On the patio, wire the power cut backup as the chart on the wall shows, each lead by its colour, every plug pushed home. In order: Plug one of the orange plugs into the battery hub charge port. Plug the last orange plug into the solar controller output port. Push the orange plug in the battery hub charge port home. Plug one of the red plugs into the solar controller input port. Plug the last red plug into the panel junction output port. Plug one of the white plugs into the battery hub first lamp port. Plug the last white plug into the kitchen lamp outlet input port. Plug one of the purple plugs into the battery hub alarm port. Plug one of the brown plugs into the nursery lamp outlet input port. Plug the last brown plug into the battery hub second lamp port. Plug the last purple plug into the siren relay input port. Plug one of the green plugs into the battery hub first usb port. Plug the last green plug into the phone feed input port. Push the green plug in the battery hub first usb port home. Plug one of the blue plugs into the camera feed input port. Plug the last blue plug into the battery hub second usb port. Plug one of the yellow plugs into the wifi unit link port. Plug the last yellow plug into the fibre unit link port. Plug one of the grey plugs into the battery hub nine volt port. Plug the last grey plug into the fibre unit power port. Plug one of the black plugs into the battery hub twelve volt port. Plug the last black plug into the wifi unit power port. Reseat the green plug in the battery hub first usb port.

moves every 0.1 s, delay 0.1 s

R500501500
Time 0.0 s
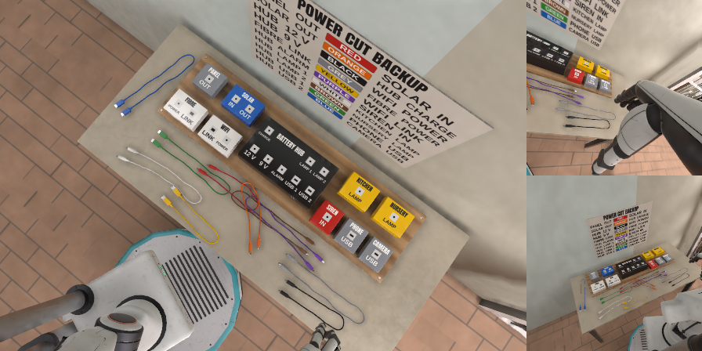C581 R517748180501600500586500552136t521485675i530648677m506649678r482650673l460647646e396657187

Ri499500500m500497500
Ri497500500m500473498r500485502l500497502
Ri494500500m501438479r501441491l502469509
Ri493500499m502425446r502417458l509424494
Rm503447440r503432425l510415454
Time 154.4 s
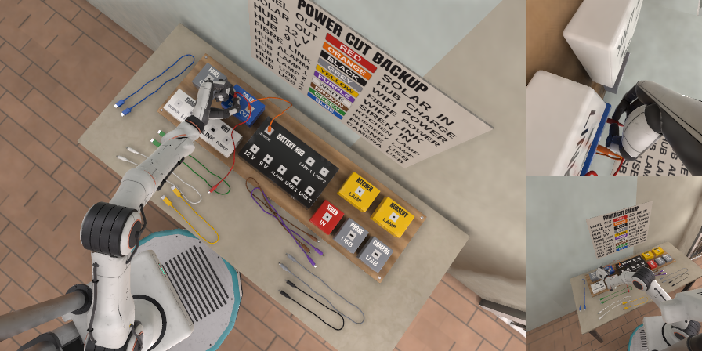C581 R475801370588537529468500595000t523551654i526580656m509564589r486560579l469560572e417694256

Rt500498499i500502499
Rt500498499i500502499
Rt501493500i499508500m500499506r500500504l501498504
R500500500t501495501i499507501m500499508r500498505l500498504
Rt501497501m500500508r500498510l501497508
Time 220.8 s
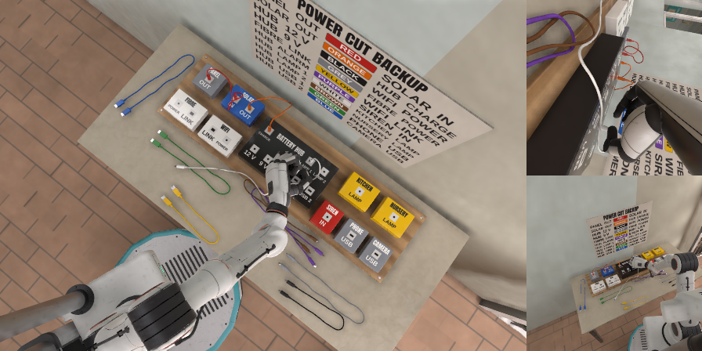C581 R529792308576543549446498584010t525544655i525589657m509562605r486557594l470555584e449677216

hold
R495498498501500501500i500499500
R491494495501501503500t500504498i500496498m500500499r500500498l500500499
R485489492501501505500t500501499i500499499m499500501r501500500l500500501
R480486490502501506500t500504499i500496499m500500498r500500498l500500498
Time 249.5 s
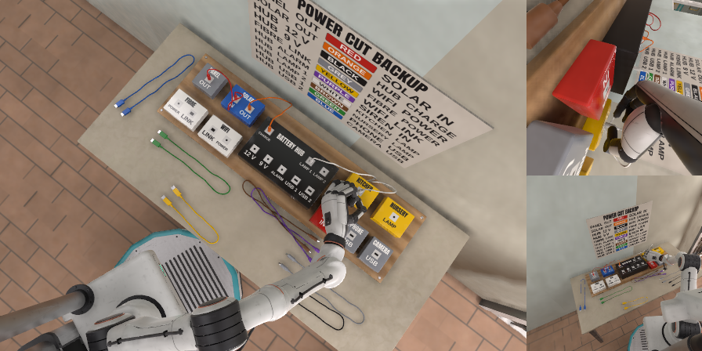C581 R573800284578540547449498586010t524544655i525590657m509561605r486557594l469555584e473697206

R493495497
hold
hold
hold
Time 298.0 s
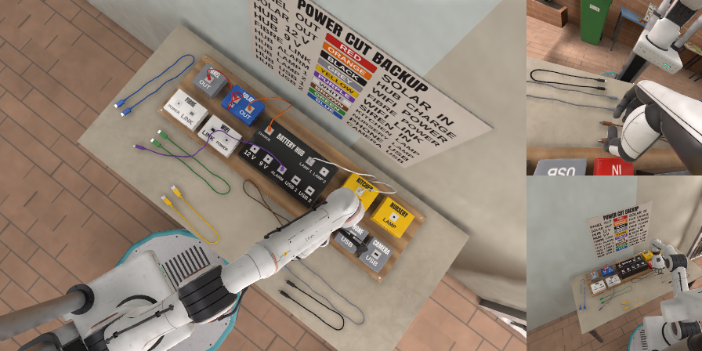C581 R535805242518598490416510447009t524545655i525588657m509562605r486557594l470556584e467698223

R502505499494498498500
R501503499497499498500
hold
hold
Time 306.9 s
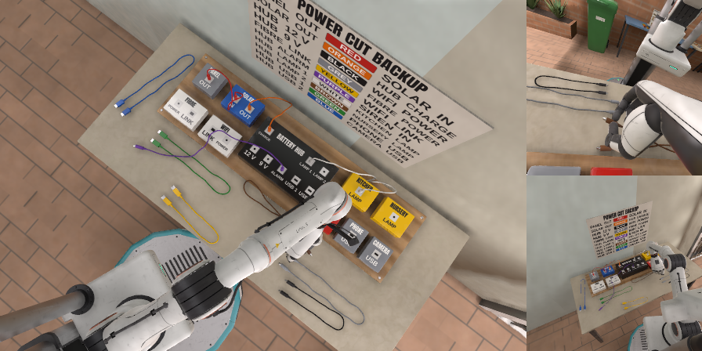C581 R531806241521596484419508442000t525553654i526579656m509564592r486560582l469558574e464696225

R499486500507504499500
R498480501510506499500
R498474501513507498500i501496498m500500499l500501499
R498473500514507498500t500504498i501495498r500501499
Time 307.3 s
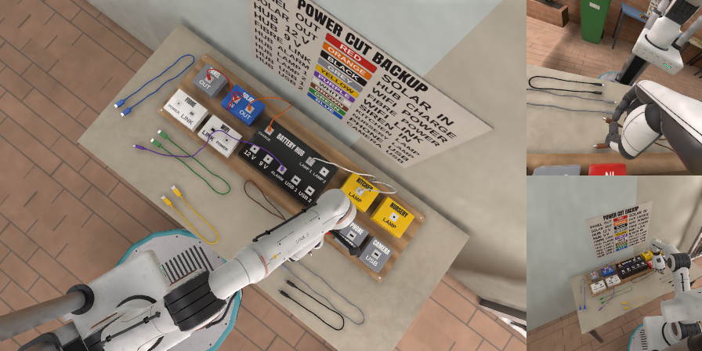C581 R531798242522597493415516450000t525553654i526579656m509564592r486560582l469558574e462691221

R498470501514507498500t500505498m500500498r500501498l500501499
R497469501514507499500t501506498i501494497l501500499
R498469501514508498500t501507497i501493496
R499470501514508498500t501508497i501492496
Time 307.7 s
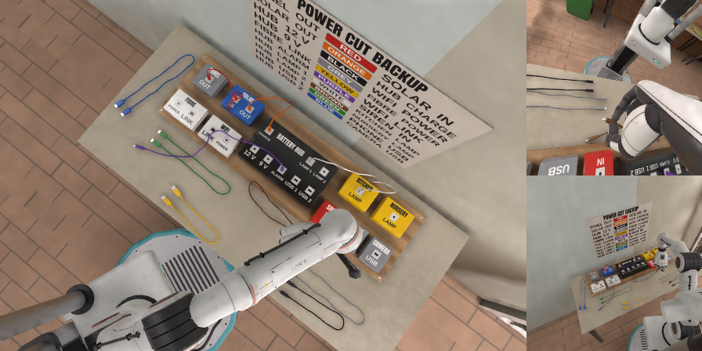C581 R530785243526596511411528464000t525554655i526579657m509564590r486561580l469559573e455680212

R498471502514507498500m500501499
R498471502514507497500
R499471503514507497500
R498472503514507497500t500507497i501493496r500501499
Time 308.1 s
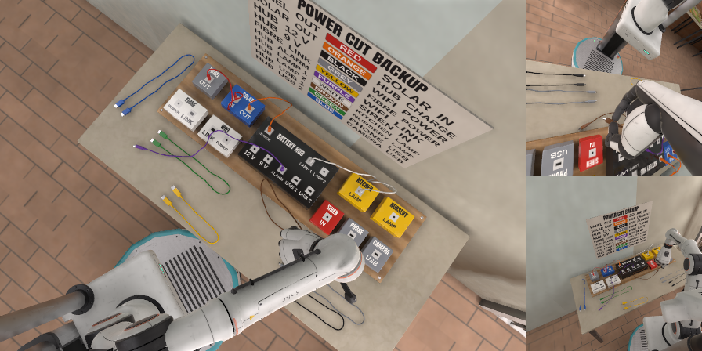C581 R530771245533590527410539481000t525554655i526579657m509564589r486561580l469559573e446671203

R498472503514507496500i502492496
R499471502514507496500t501508496
R499473502513506496500
R499474503513506496500t501507497
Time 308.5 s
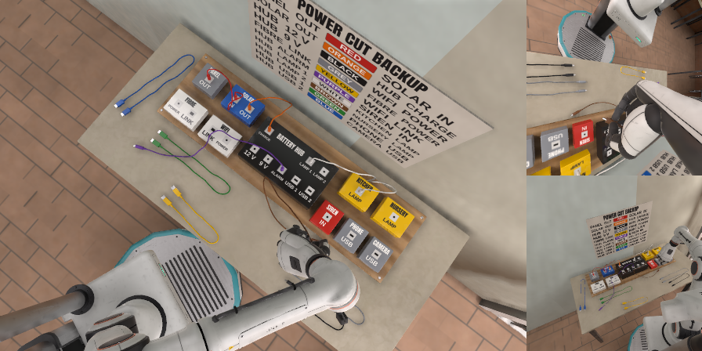C581 R530758247542581541411546500000t525554655i527579657m509564589r486561580l469559573e437665197

R499473505513506495500t500504498i500495497l500501499
R499472505513506495500i500496498
R499469505514507495500t500503499m500499501l501500500
R499469504514506494500t501504498r499500500l501499501
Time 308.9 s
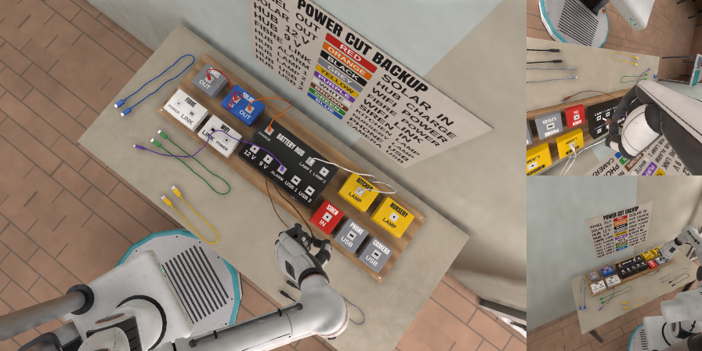C581 R530744250552568551416551518000t525554655i526579657m509564589r486561579l469560572e427661192

R499469503513506494500t501505498i501495497
R498470501512506494500t501504498m500500499
R498469502512505494500i501496498
R499468502511505493500t500503499m500500501
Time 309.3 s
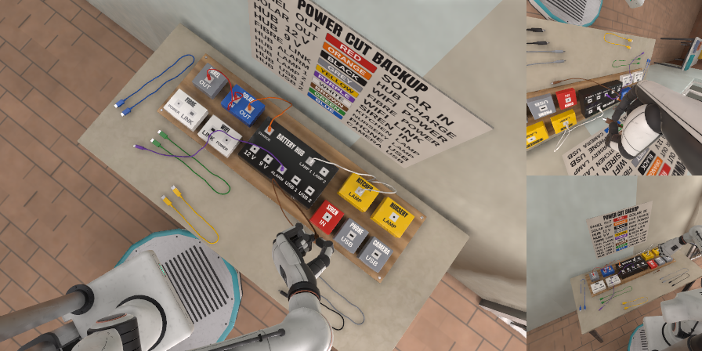C581 R530730251563553557423553536000t525554655i526579657m509564589r485561580l469559573e416658188

R500469503509504493500r500500501
R499468503508503493500
R499468503507503493500
R499468503507503493500l501500501
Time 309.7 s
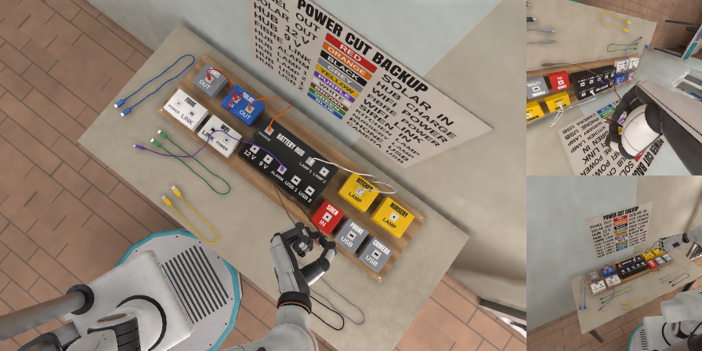C581 R530714253571538559431555548000t525553655i526579657m509564590r486561581l469559573e407657186

R500468503508503493500m500500501
R501470502508502493500t501504498
R500469503507502493500t501503499
R499468503507503493500t501504498
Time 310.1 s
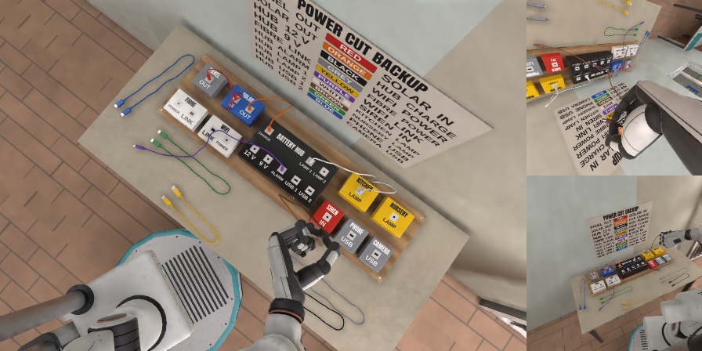C581 R531699254577524559439556556000t525553655i526579657m509563591r486561581l469559574e400657185

R499467503507502493500t500503499
R501468503508502494500
R501468503508502494500
R500468503507502493500t501504498
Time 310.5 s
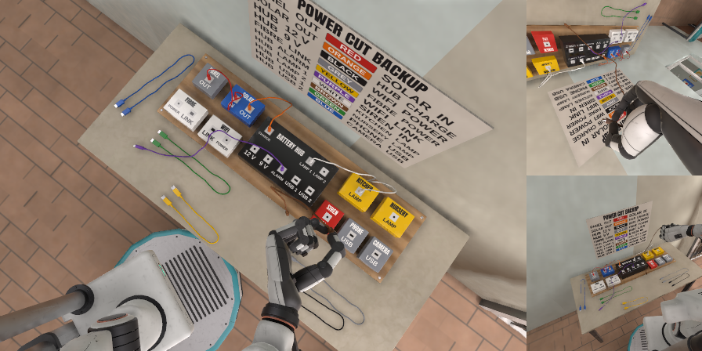C581 R531684255581511558446554565000t525553655i526579657m509564591r486561581l469559574e395657184

R499468503507502493500t501503499m500500499
R500468503507502493500
R500469502507502494500t501504498
R498470502507501494500m500500501
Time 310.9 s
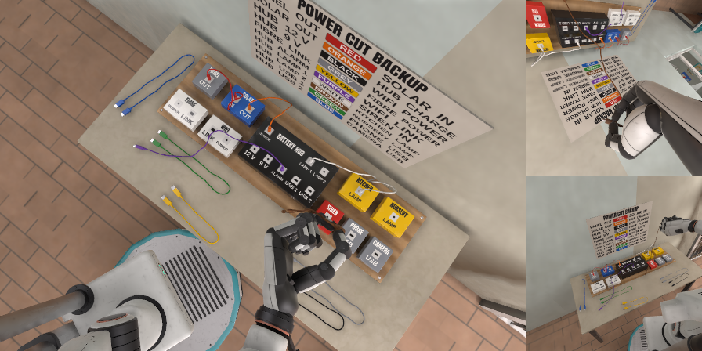C581 R531669257583497556454552571000t525553655i526579657m509563590r486561581l469559574e391657184

R492474504507501495500t500503499
R486480506507500496500t500504499
R478487508507499497500t501504498i501495497m500500499r500500499
R473494509506498498500t500504498i500496498l500500499
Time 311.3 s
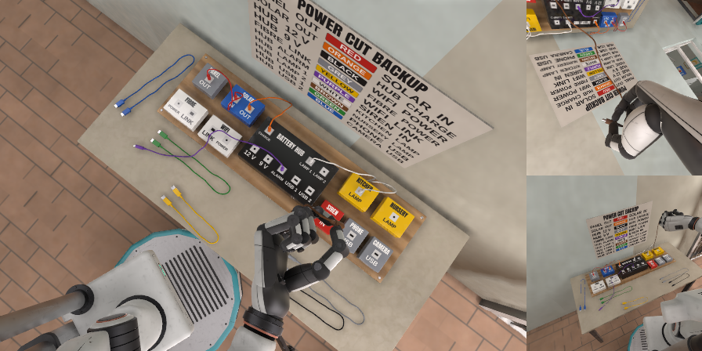C581 R527657259583486554458547577000t525554655i526579657m509563591r486561581l469559574e386658183

R468497510505498499500
R467499510505498499500
R469501510505497499500m500500501l501500501
R474503508505497500500r500500501
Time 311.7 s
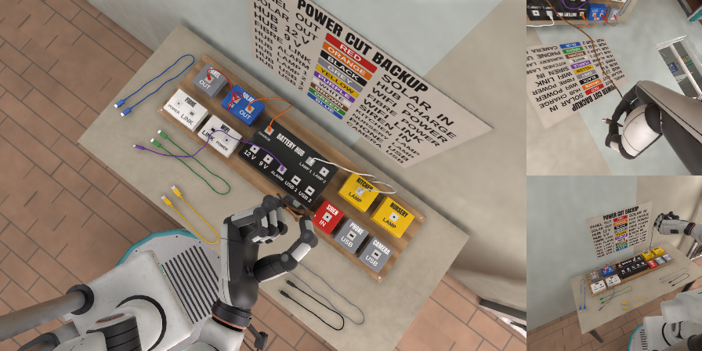C581 R513655263581480555457542580000t525554655i526579657m510563590r486561580l469559573e375661179

R481507507504498502500
R486513505503499503500
R494522503503499505500
R501530501502500506500
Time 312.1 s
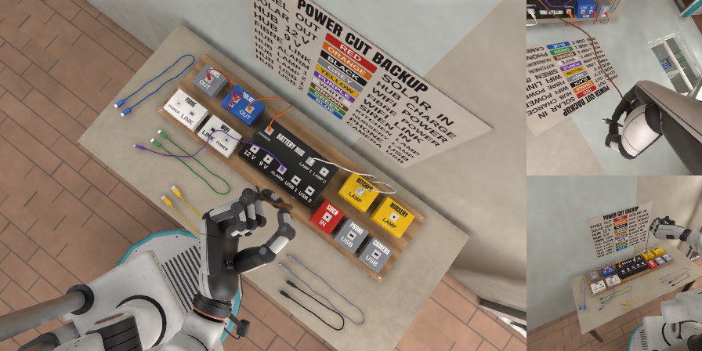C581 R505659266581479555454536581000t525554655i526579657m510563591r486561581l469559574e369663176

R506534500502502507500
R507535499502502508500
R509533499501502508500
R512533500500502507500m500500499r500500499
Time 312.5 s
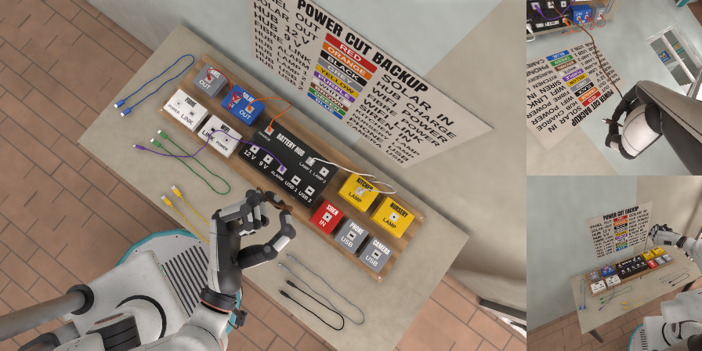C581 R508673266584487552452528583000t525554655i526579657m510563591r486561581l469559574e370663176

R515531500500503507500t500505498i501495498l500500499
R518529499501503507500t500504498i501496498
R521527498500503507500l501500500
R523527498500503507500
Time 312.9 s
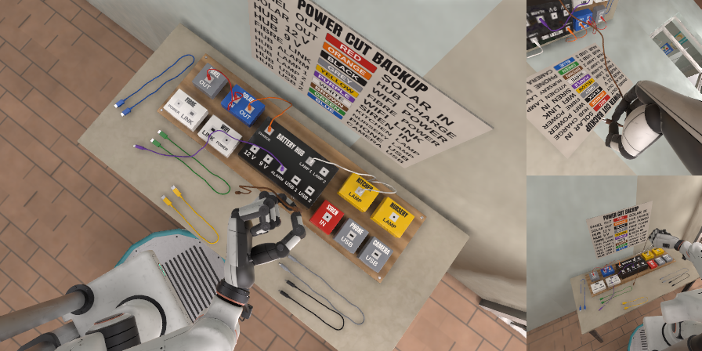C581 R515686266587495549453522586000t524554655i526579657m510563590r486561581l469559573e375661178

R523526498500503506500i501495498
R523527499500503506500i501496498
R523527499500503506500i501495498
R523526499500503506500
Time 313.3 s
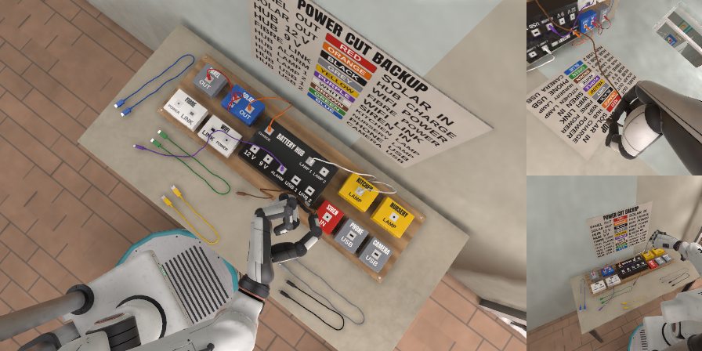C581 R525698265589504545455518587000t524554655i526579657m510563590r486561581l469559573e386658181

R523525499500503506500t501505498i501495497
R523525499500503505500t501506497i501494496r500500499l500500499
R522525499500503505500i500495497m500501499
R523525499500503505500i500494497r499501499
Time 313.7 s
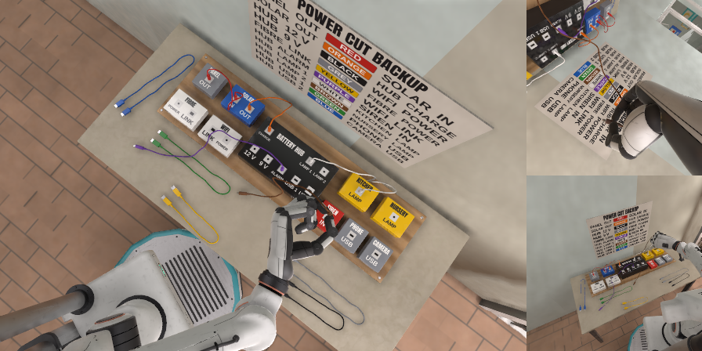C581 R536709265590511541457514589000t525554655i527579657m510563590r486561580l469559573e397657184

R524526499500503505500t501507497i501493497l500501500
R524527499500504505500t501508496i502492496
R524526499500504504500t501509496
R524526500500503504500r500500499
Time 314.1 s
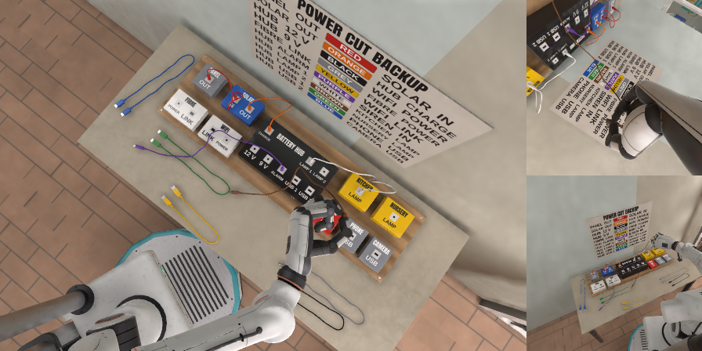C581 R546720264591518537461511591000t525554655i526579657m510564589r485561580l468560572e409657187

R523526499500503504500
R522526499501503504500
R522526500501503503500
R523527501500503503500
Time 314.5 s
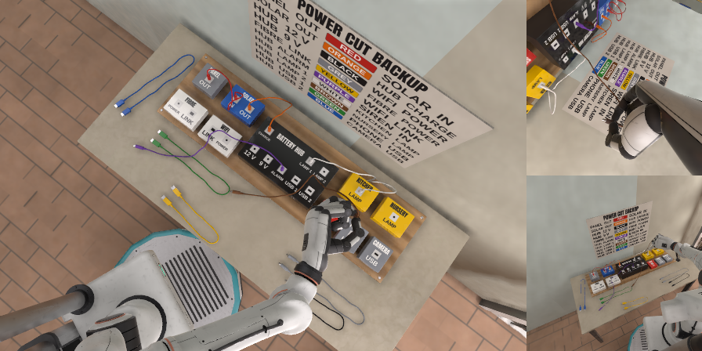C581 R557731264591524533464508593000t525554655i527579657m510564589r485561579l468560572e422659191

R523526501500502503500
R522524501500502503500
R514515500
R504506500500501500500
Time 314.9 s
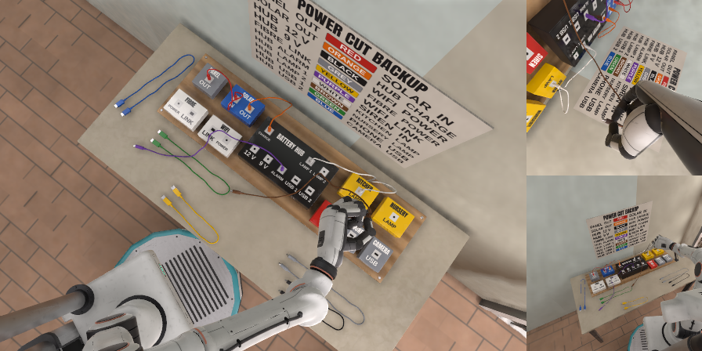C581 R567742264591528530467507594000t525554655i527579657m510564589r485561579l468560572e434663193

hold
Rt500506497i500494497
Rt500504498i500496498
Rm500499501r500500501l501499501
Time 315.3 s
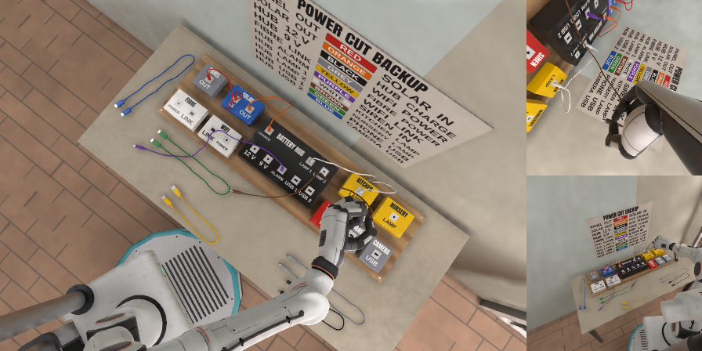C581 R567742264591528529467507594000t524554655i526579657m510564589r485561579l468560572e435664194

hold
R499500500r500499501
hold
R499501500
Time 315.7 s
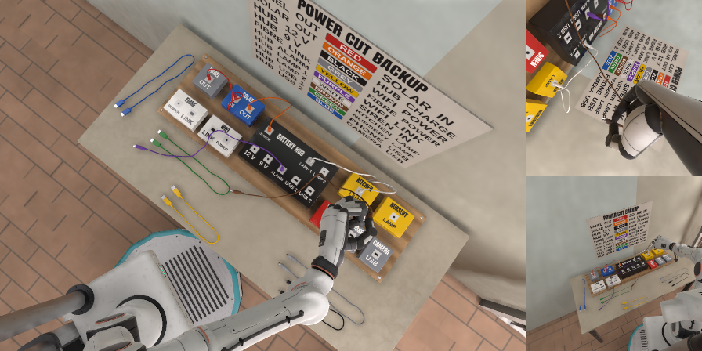C581 R567742265591528529467507594000t524554655i526579657m510563590r486560581l469559573e435664194

R499502500501500500500
hold
R505505500500501500500
R514513501500502501500
